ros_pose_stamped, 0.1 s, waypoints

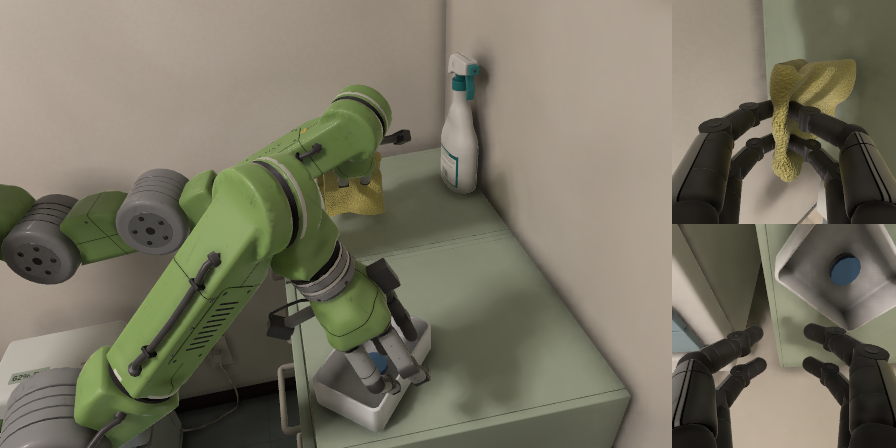R 658 -113 93, 42 -1 -91, 4 100 0, 37, tips 18 -26 147, 18 26 147, -18 26 146, -18 -26 147. L 677 309 111, 4 76 -65, -3 -65 -76, 3, tips 18 8 145, 18 -12 146, -18 -10 147, -18 9 145. Camera 583 -473 556, 6 80 -59, 98 -15 -11
right_pose: {position: {x: 0.6584, y: -0.1125, z: 0.0931}, orientation: {x: 0.017, y: 0.976, z: -0.003, w: 0.217}}
right_gripper: {position: 0.0367}
right_thumb: {thumb_x: 0.0182, thumb_y: -0.0264, thumb_z: 0.1466}
right_index: {index_x: 0.0184, index_y: 0.0263, index_z: 0.1467}
right_middle: {middle_x: -0.0184, middle_y: 0.0265, middle_z: 0.1464}
right_ring: {ring_x: -0.0184, ring_y: -0.0262, ring_z: 0.1466}
left_pose: {position: {x: 0.6771, y: 0.3088, z: 0.1107}, orientation: {x: -0.908, y: 0.021, z: -0.011, w: 0.419}}
left_gripper: {position: 0.0033}
left_thumb: {thumb_x: 0.0185, thumb_y: 0.0076, thumb_z: 0.1448}
left_index: {index_x: 0.0184, index_y: -0.0117, index_z: 0.1464}
left_middle: {middle_x: -0.0184, middle_y: -0.0100, middle_z: 0.1466}
left_ring: {ring_x: -0.0184, ring_y: 0.0090, ring_z: 0.1451}

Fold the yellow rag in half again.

right_pose: {position: {x: 0.6584, y: -0.1129, z: 0.0931}, orientation: {x: 0.025, y: 0.976, z: -0.005, w: 0.218}}
right_gripper: {position: 0.0374}
right_thumb: {thumb_x: 0.0182, thumb_y: -0.0263, thumb_z: 0.1461}
right_index: {index_x: 0.0184, index_y: 0.0278, index_z: 0.1474}
right_middle: {middle_x: -0.0184, middle_y: 0.0266, middle_z: 0.1464}
right_ring: {ring_x: -0.0184, ring_y: -0.0259, ring_z: 0.1465}
left_pose: {position: {x: 0.6770, y: 0.2697, z: 0.0861}, orientation: {x: -0.909, y: 0.021, z: -0.011, w: 0.416}}
left_gripper: {position: 0.0000}
left_thumb: {thumb_x: 0.0184, thumb_y: -0.0186, thumb_z: 0.1288}
left_index: {index_x: 0.0184, index_y: 0.0279, index_z: 0.1189}
left_middle: {middle_x: -0.0184, middle_y: 0.0300, middle_z: 0.1187}
left_ring: {ring_x: -0.0184, ring_y: -0.0289, ring_z: 0.1191}
